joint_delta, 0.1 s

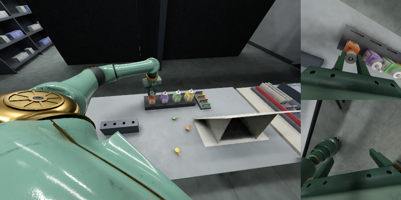R joints 109 13 67 106 23 131 8, 200 -584 439, 0 0 -100, 0 -100 0, 110. L joints 60 52 -62 86 103 -107 121, 495 355 144, 0 0 -100, 85 -53 0, 33. Torso joints 402. Base. Head 39 49. Camera 106 49 636, 51 42 -75, 63 -77 0

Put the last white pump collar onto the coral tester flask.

R499499500500500500501500 L493495500491488511491490 B500500500 E500500
